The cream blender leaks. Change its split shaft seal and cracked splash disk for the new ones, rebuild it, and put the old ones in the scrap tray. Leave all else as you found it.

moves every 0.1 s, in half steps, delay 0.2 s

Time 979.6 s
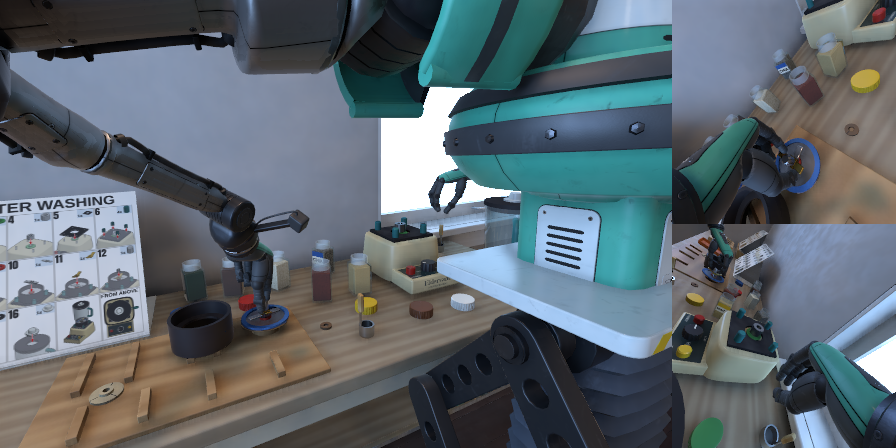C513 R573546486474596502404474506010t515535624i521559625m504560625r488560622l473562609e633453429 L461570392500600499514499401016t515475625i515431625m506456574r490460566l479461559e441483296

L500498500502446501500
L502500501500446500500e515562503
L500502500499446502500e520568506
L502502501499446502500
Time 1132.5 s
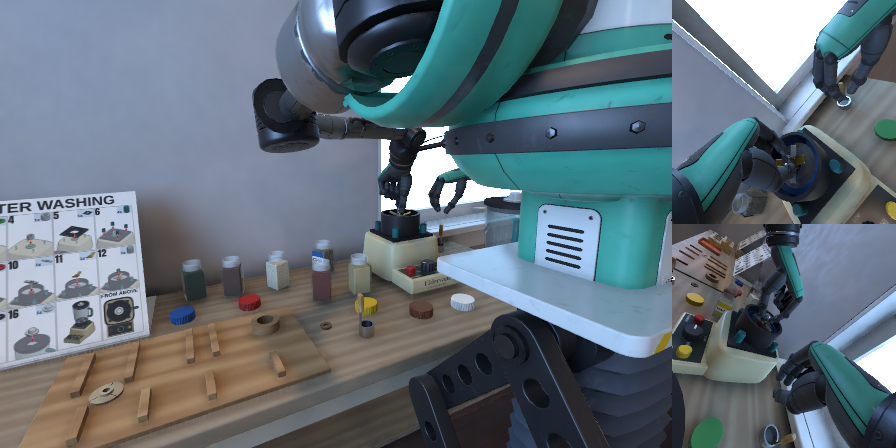C513 R573546486474596502404474506010t515535624i521559625m504560625r488560622l473562609e633453429 L539543466500600501506501400002t516465623i517441625m506455563r490457556l478458551e477489382

hold
L501506498498504499500
hold
hold
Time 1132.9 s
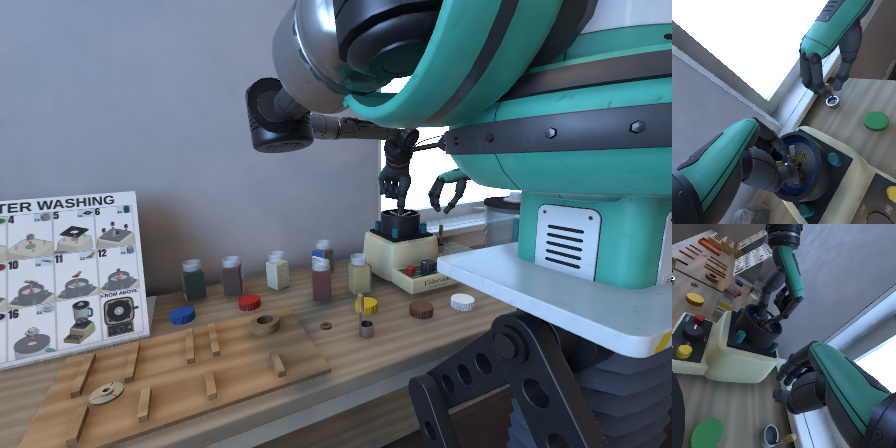C513 R573546486474596502404474506010t515535624i521559625m504560625r488560622l473562609e633453429 L539543466500600500495500400002t517465624i517441625m506455563r490457556l478458551e476488382

L501506498500500500500
hold
hold
hold
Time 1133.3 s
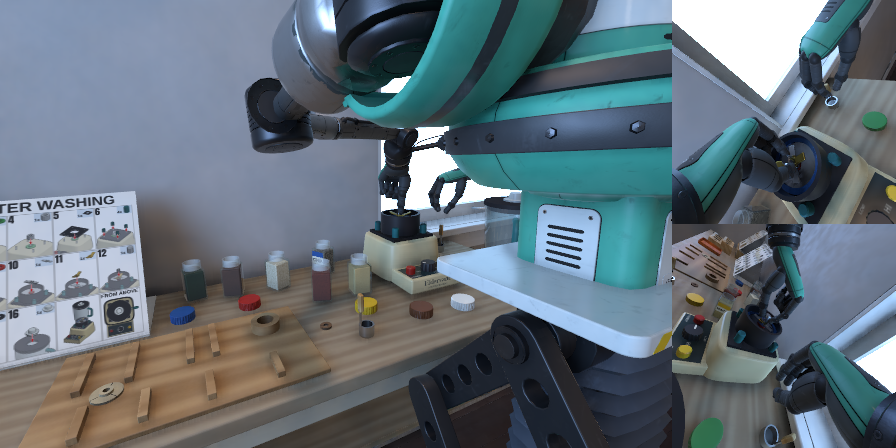C513 R573546486474596502404474506010t515535624i521559625m504560625r488560622l473562609e633453429 L539543466500600501494501400002t517465624i517441625m506455563r490457556l478458551e476489382

L500504500500508500500
L501506498500518500500
L501506498498526499500
L501504498497530501500
L500506500499532502500
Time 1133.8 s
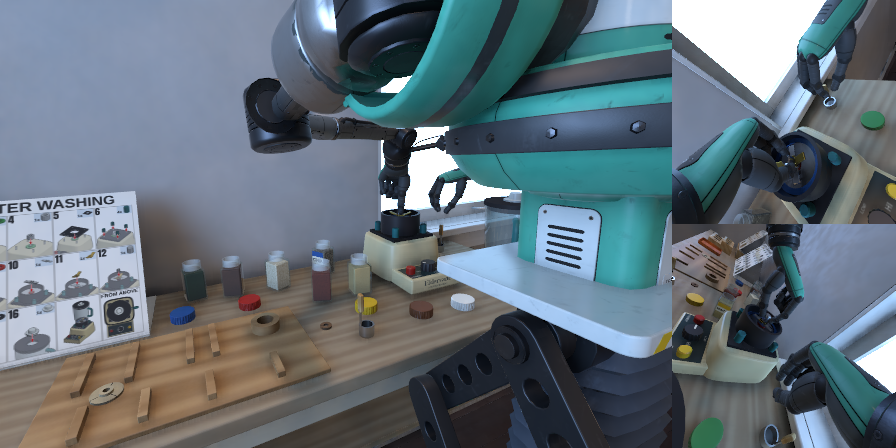C513 R573546486474596502404474506010t515535624i521559625m504560625r488560622l473562609e633453429 L539543466500600501487501401002t517465624i517441625m506455563r490457556l478458551e474489381

L501506498500532500500
L501504498500528500500
L501504498498522499500
L500506500498514499500
